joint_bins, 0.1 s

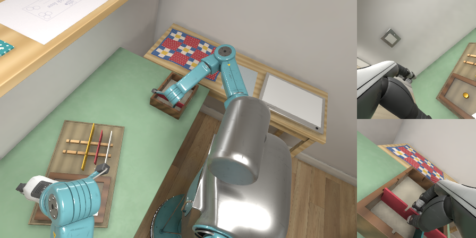R joints 117 68 -126 132 61 -108 162, 394 -412 872, 12 -9 -99, -10 -99 8, 0, tips 15 39 124, 20 54 125, 4 53 125. L joints 101 46 -42 109 71 -115 48, 504 260 1156, 0 0 -100, -100 0 0, 96, tips 15 12 123, 21 -106 124, 4 -106 125. Torso joints 232. Base. Camera 273 341 1779, 4 -58 -81, -92 -33 19

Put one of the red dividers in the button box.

127 128 128 128 127 128 128 0 128 128 128 128 128 128 128 128 128 128 128 128 128 128 128 128 255 128 128 128 128 128 128 128 128 128 128 128 128 128
